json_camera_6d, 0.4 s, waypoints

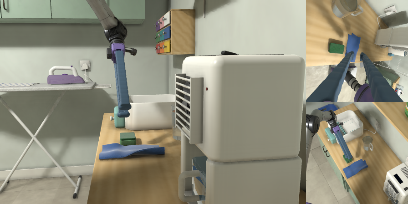R -115 24 1096, 15 86 -49, 18 -51 -84, 36. Camera 357, -1 -99 -16
{"arm": {"position": [-0.115, 0.024, 1.096], "rotation": [0.973, -0.034, 0.227, 0.178, -0.513, -0.840], "gripper": 0.036}}

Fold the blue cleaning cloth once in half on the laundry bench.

{"arm": {"position": [-0.090, 0.026, 1.080], "rotation": [0.978, -0.035, 0.205, 0.168, -0.441, -0.882], "gripper": 0.058}}
